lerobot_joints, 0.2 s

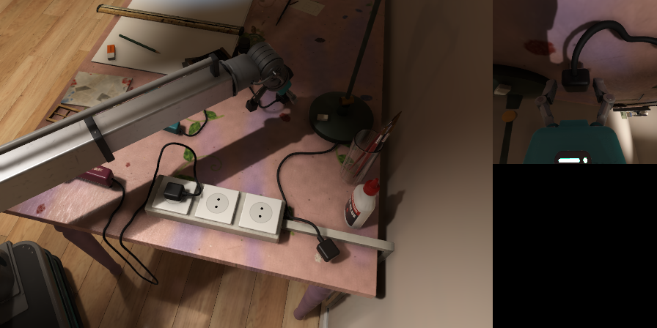R joints -91 268 268 4 -61 -10, 15 1110 35, -7 48 -88, -99 -17 -1, 54. Torso joints 466. Camera 537 642 761, -45 29 -85, 53 85 1
{"j1.pos": -91.2, "j2.pos": 268.4, "j3.pos": 268.4, "j4.pos": 4.2, "j5.pos": -61.4, "j6.pos": -9.5, "grip.pos": 77, "t1.pos": 466.2}

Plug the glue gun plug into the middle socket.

{"j1.pos": -91.2, "j2.pos": 268.5, "j3.pos": 268.5, "j4.pos": 4.2, "j5.pos": -61.4, "j6.pos": -9.6, "grip.pos": 20, "t1.pos": 466.0}
